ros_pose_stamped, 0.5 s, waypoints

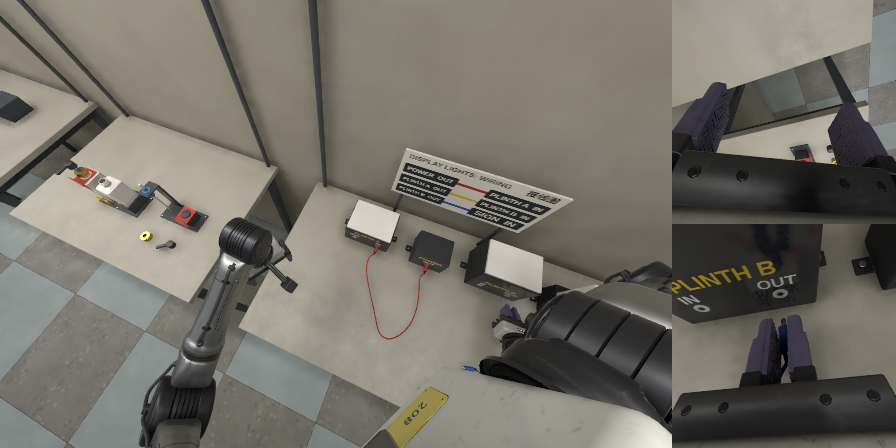R -57 -530 872, 43 -76 -50, -87 -49 0, 10. L 449 -4 1094, 0 0 -100, 0 100 0, 94. Base. Camera 209 -37 1699, 35 -26 -90, -60 -80 0
right_pose: {position: {x: -0.0570, y: -0.5300, z: 0.8719}, orientation: {x: 0.746, y: -0.437, z: 0.434, w: 0.253}}
right_gripper: {position: 0.0105}
left_pose: {position: {x: 0.4486, y: -0.0038, z: 1.0935}, orientation: {x: 0.000, y: -1.000, z: 0.000, w: 0.000}}
left_gripper: {position: 0.0940}
base: {forward: 0.0000, left: 0.0000, turn_left: 0.000}

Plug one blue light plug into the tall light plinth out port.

right_pose: {position: {x: -0.0456, y: -0.5483, z: 0.8721}, orientation: {x: 0.748, y: -0.433, z: 0.435, w: 0.251}}
right_gripper: {position: 0.0000}
left_pose: {position: {x: 0.4486, y: -0.0038, z: 1.0936}, orientation: {x: 0.000, y: -1.000, z: 0.000, w: 0.000}}
